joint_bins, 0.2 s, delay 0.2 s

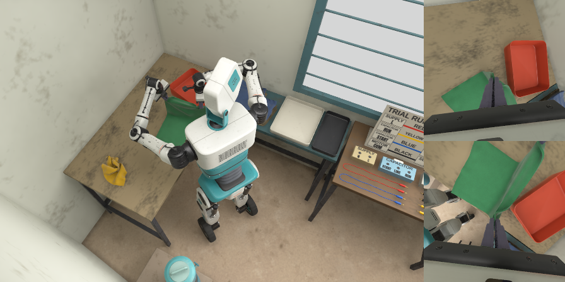R joints 93 29 -86 110 91 -95 20, 411 -87 1007, 5 -1 -100, 87 -50 5, 5. L joints 72 22 -58 81 67 -90 -112, 591 69 1006, 25 -26 -93, 27 -91 32, 3. Torso joints 400. Base. Camera -698 445 2596, 46 -24 -85, -53 -85 -4

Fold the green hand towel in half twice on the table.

121 114 119 135 113 132 138 7 118 140 128 134 134 129 115 0 128 128 128 128
